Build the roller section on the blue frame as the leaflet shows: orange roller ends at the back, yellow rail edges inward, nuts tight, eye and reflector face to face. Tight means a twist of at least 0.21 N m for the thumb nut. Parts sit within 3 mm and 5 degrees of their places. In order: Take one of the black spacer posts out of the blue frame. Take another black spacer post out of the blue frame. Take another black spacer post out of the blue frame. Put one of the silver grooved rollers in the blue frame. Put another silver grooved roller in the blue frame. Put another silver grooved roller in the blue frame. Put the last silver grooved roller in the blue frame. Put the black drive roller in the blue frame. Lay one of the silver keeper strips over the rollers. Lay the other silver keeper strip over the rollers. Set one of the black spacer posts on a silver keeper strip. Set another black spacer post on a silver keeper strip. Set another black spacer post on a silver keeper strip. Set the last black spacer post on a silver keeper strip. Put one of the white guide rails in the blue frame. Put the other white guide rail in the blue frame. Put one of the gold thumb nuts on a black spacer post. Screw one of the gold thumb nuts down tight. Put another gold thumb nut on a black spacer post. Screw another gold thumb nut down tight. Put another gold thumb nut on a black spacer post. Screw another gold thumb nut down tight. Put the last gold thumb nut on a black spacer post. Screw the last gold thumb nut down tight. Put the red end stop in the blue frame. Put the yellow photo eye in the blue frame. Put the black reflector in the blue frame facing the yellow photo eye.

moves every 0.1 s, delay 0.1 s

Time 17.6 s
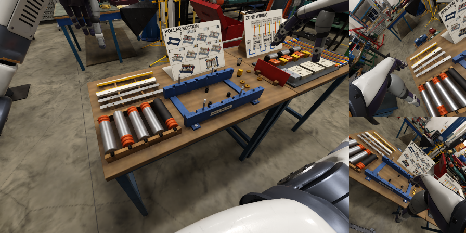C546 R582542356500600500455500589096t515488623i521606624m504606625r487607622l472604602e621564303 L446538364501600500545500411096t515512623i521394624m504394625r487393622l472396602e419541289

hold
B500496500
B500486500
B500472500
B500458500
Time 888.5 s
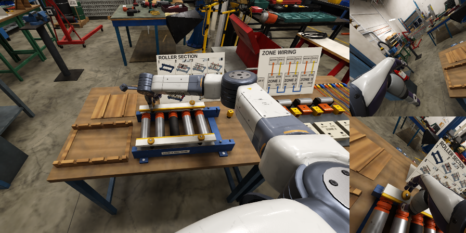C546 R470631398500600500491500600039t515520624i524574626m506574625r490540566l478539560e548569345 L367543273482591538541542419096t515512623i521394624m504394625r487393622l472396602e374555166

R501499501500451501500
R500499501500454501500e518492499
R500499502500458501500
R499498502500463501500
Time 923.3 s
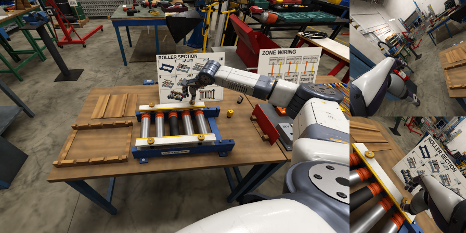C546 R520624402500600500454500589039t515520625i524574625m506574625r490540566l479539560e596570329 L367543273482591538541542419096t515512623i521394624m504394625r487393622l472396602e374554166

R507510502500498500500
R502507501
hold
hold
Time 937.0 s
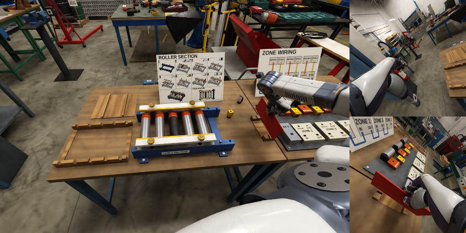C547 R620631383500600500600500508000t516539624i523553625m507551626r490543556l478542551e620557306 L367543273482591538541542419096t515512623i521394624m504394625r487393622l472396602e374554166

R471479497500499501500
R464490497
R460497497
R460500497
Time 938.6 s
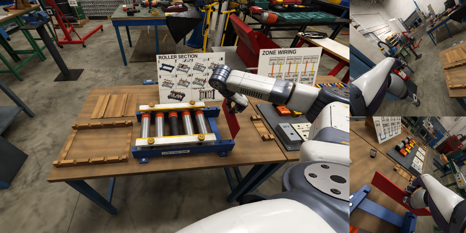C547 R567624378500600500600500509000t516539624i523553625m507551625r490543556l478541551e604568323 L367543273482591538541542419096t515512623i521394624m504394625r487393622l472396602e374554166

R491505499
R495503500i498490496
R498501500
R499500500t502527487
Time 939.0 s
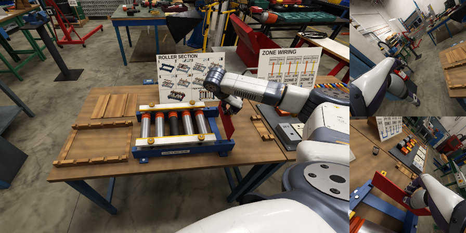C547 R562626377500600500600500509000t516539624i523553625m507551625r490543556l478541551e601570324 L367543273482591538541542419096t515512623i521394624m504394625r487393622l472396602e374554166

hold
hold
hold
hold
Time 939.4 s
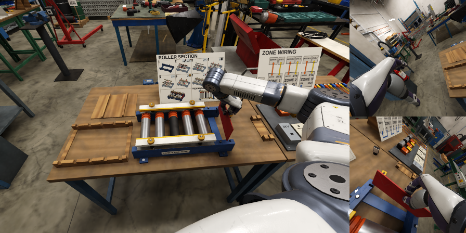C547 R562626378500600500600500508000t516539624i523553625m507551626r490543556l478541551e601570325 L367543273482591538541542419096t515512623i521394624m504394625r487393622l472396602e374554166

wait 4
R500499500500499499500
R500498499500497498500
R500498499500496497500
R500498500501496497500
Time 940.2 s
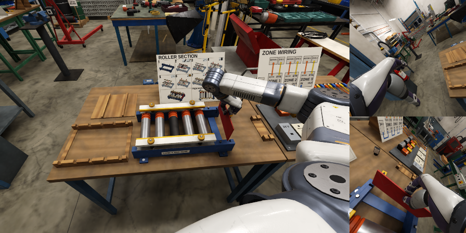C547 R562626377501600500599499511000t516539624i523553625m507551626r490543556l478541551e601570325 L367543273482591538541542419096t515512623i521394624m504394625r487393622l472396602e374554166

R499499500501495497500t501526488
R498499500500495497500
R499498500500495497500
R500498500500496497500
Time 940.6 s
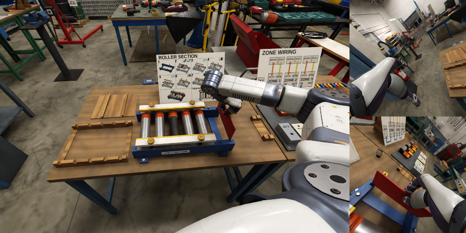C547 R562626378505600501599495516000t516539624i523553625m507551626r490543556l478541551e601570325 L367543273482591538541542419096t515512623i521394624m504394625r487393622l472396602e374554166

R500499500
hold
hold
R500499500
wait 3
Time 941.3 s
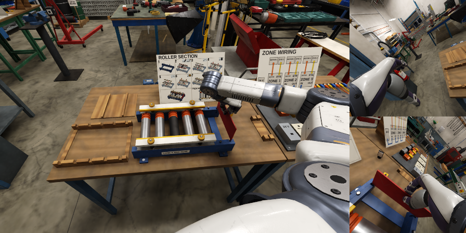C547 R562626378508600501598492520000t516539624i523553625m507551626r490543556l478541551e601570325 L367543273482591538541542419096t515512623i521394624m504394625r487393622l472396602e374554166

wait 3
R499500500
hold
R499501500
R499501500
R499502500
hold
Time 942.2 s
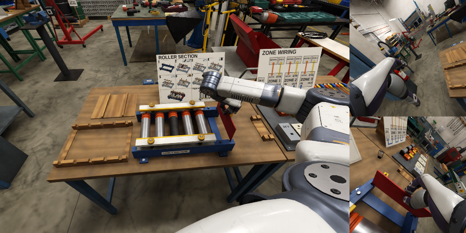C547 R562626378508600501598492520000t516539624i523553625m507551626r490543556l478541551e600571325 L367543273482591538541542419096t515512623i521394624m504394625r487393622l472396602e374554166

hold
hold
R500499500
Rt500526488
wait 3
R501500500
hold
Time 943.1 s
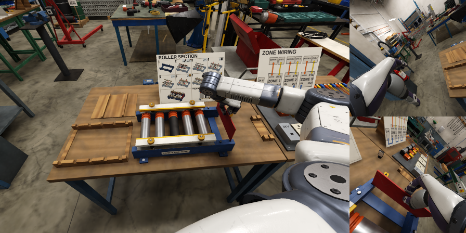C547 R562626378508600501598492520000t516539624i523553625m507551626r490543556l478541551e600571325 L367543273482591538541542419096t515512623i521394624m504394625r487393622l472396602e374554166

R501501500
R501502499
R501502499
R502502500
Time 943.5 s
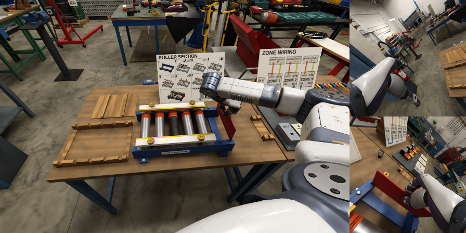C547 R562627378508600501598492520000t516539624i523553625m507551626r490543556l478541551e600571325 L367543273482591538541542419096t515512623i521394624m504394625r487393622l472396602e374554166

hold
R500501500
R499502500
R499503500
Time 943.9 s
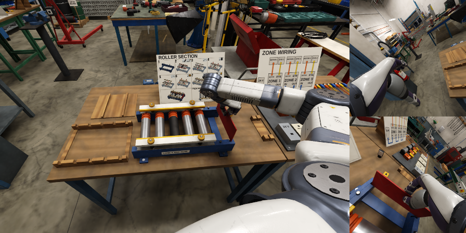C547 R562628378508600501598492520000t516539624i523553625m507551626r490543556l478541551e600571325 L367543273482591538541542419096t515512623i521394624m504394625r487393622l472396602e374554166

R499502500
R499502500
hold
hold
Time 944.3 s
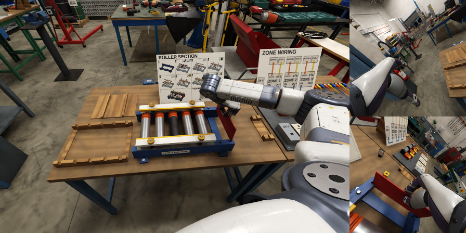C547 R562629378508600501598492520000t516539624i523553625m507551625r490543556l478541551e600572325 L367543273482591538541542419096t515512623i521394624m504394625r487393622l472396602e374554166

hold
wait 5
R500499500501500500500
hold
R500500501
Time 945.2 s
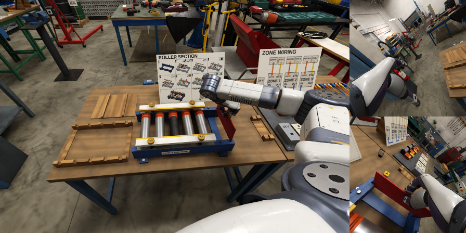C547 R562629378508600502598492520000t516539624i523553625m507551625r490543556l478541551e600572325 L367543273482591538541542419096t515512623i521394624m504394625r487393622l472396602e374554166

R499500501501500500500
R499499502
R500499501501500500500
R500499501501500500500
R500500500502500500500
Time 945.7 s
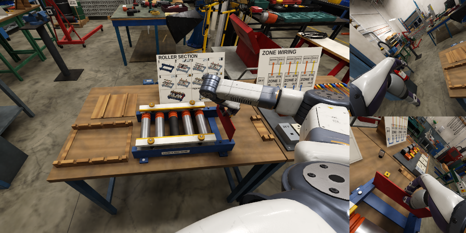C547 R562629379508600502598492520000t516539624i523553625m507551625r490543556l478541551e600572325 L367543273482591538541542419096t515512623i521394624m504394625r487393622l472396602e374554166

R500501499502500500500
R500501499502500500500
hold
hold
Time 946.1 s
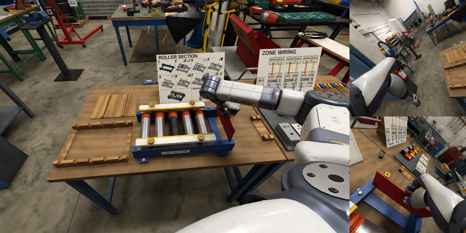C546 R562630379508600505598492520000t515539624i523553625m507551625r490543556l478541551e600572325 L367543273482591538541542419096t515512623i521394624m504394625r487393622l472396602e374554166

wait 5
R500501500
R500502499
R500503498501500500500
R500503498
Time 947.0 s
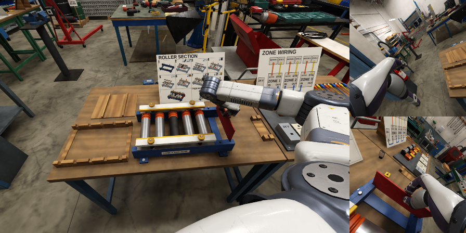C546 R562630379508600505598492520000t516539624i523553625m507551625r490543556l478541551e600572325 L367543273482591538541542419096t515512623i521394624m504394625r487393622l472396602e374554166

R500504498
R500505499e500498500
R499506499501500501500
R498505500
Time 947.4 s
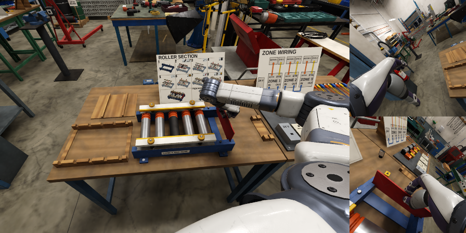C547 R562632378508600506598491520000t516539624i523553625m507551625r490543556l478541551e601572324 L367543273482591538541542419096t515512623i521394624m504394625r487393622l472396602e374554166

R499505499
R499505500
R499505500
R500504499
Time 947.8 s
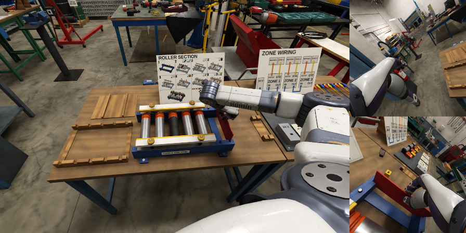C547 R562635378507600507598492519000t516539624i523553625m507551625r490543556l478541551e600573324 L367544273482591538541542419096t515512623i521394624m504394625r487393622l472396602e374555166

R500503499
R500504499
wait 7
Rt499514495i499494498m498491496
Rt500501500i500499500m500499500
R500502499t500498500i500502500m500502500
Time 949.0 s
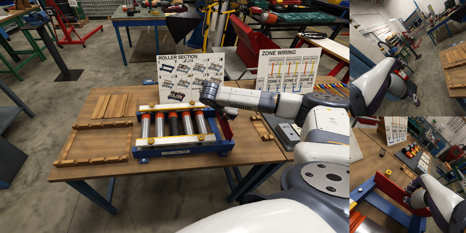C546 R562635378507599507598492519000t515539624i523554625m506552626r490543556l478541551e600573325 L367544273482591538541542419096t515512623i521394624m504394625r487393622l472396602e374555166

Rt500499500i500501500m501501500
R500500500t500498499i500502499m500502499
R500499500t500496500i500504500m500504500
Rt500484500i500515500m500518499r500498503l500500503
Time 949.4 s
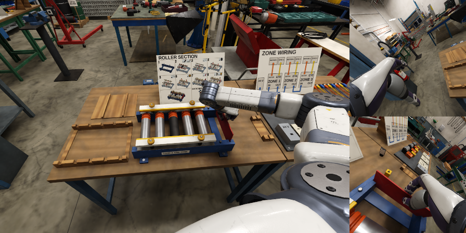C547 R562636378507600507598492519003t516537624i523556625m507554626r490543556l478541551e600573324 L367543273482591538541542419096t515512623i521394624m504394625r487393622l472396602e374555166

Rt499487500i500513500m500516500r500498506l500499503
Rt499491500r500499504l501498506
Rm499503500r500500502l500499503
R500500500r500500502
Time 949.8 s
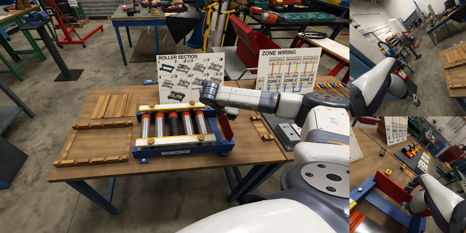C546 R562635378507600507598492519031t515523624i523569625m507570625r490541561l479540555e600573324 L367543273482591538541542419096t515512623i521394624m504394625r487393622l472396602e374555166

R500497500l500500502
R500494500r500500502
R500487500i500501500r500500502
R500480499r500500502l500500502
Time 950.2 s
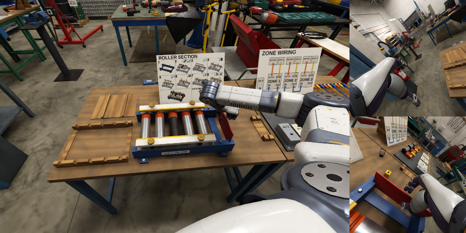C546 R562634378507600507598492519032t515523624i523570625m506570625r490541563l478540558e601573324 L367543273482591538541542419096t515512623i521394624m504394625r487393622l472396602e374555166

R503475503t500499500i500502500m500501500r500500502
R508473510499499500500
R517480521498498501500t500498500i500502500m500502500r500499501l501499501
R527492532497497503500m500502500r500499501
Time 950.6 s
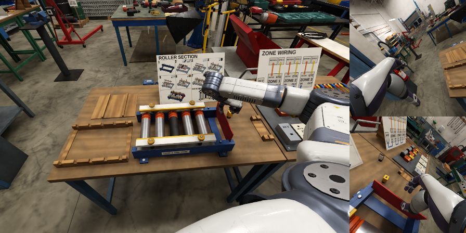C546 R564624380507600506598492520034t515522624i523571625m506571625r490541565l478540559e602570324 L367544273482591538541542419096t515512623i521394624m504394625r487393622l472396602e374555166

R534503540496497504500t500498500i500502500m500503500
R537508545496497504500m500502500
R532516544498497503500t500498500i500502500m500502500e493500506
R525527540499497502500
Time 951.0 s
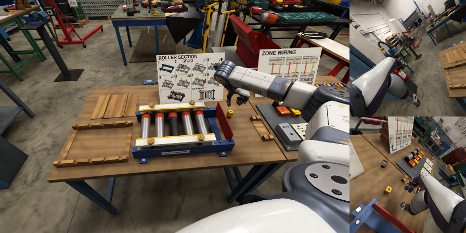C546 R575625393502600501597498524038t515521624i523573625m506574625r490540566l479539560e603568324 L367543273482591538541542419096t515512623i521394624m504394625r487393622l472396602e374555166

R516536531
R507539519
R502537510
R501531504
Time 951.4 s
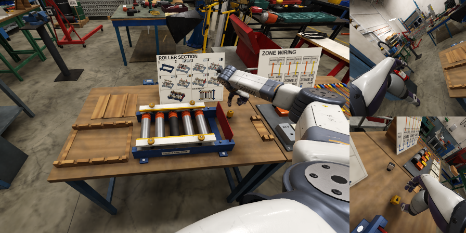C547 R582637406500600499596500526040t514520624i523575625m506575625r490540566l479539560e597572327 L367544273482591538541542419096t515512623i521394624m504394625r487393622l472396602e374555166

R500522501
R500514500
R499508499
hold
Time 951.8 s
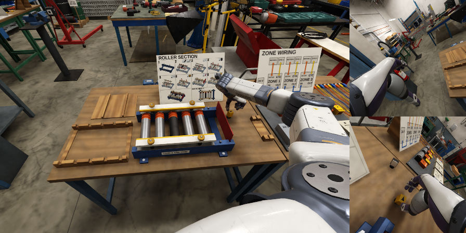C546 R582647407500600500596500526040t514519624i523575625m506575625r490540566l479539560e594576328 L367543273482591538541542419096t515512623i521394624m504394625r487393622l472396602e374555166

R499501500
hold
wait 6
R500503500
R500505500
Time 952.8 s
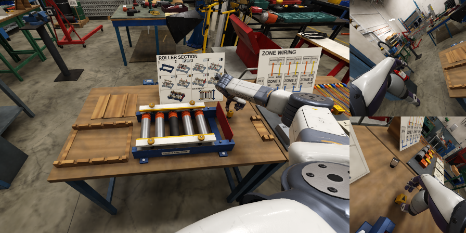C546 R582647407500600500596500526040t514519624i523575625m506575625r490540566l479539560e594576328 L367544273482591538541542419096t515512623i521394624m504394625r487393622l472396602e374555166

R500509499
R500510499
R500510499
R499508499
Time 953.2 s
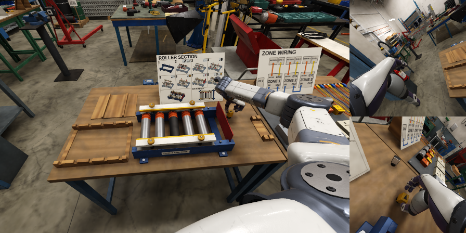C546 R582651407500600500596500527040t514519624i523575625m506575625r490540566l479539560e593578328 L367544273482591538541542419096t515512623i521394624m504394625r487393622l472396602e374555166

R499506499
R499504499
hold
R499501500
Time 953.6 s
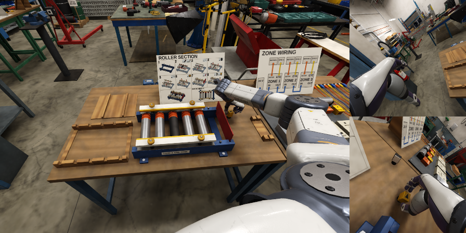C546 R582653406500600500596500526040t514519624i523575625m506575625r490540566l479539560e593579328 L367544273482591538541542419096t515512623i521394624m504394625r487393622l472396602e374555166

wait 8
Rt501505500i500496500m500495500
hold
Ri500496500m500495500
Rt500504500i500496500m500495500
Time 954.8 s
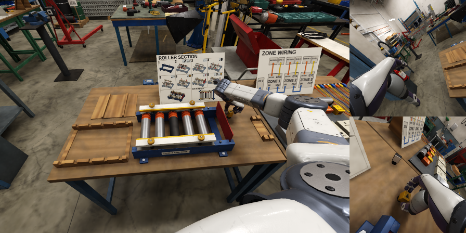C546 R581653406500600500596500526034t515523624i523572625m506571625r490540566l479539560e593579328 L367544273482591538541542419096t515512623i521394624m504394625r487393622l472396602e374555166

Rt500503500i500496500m500495500
Rt500503500i500496500m500495500
Rt500504500i500496500m500495500
Rt500501500i500496500m500499500
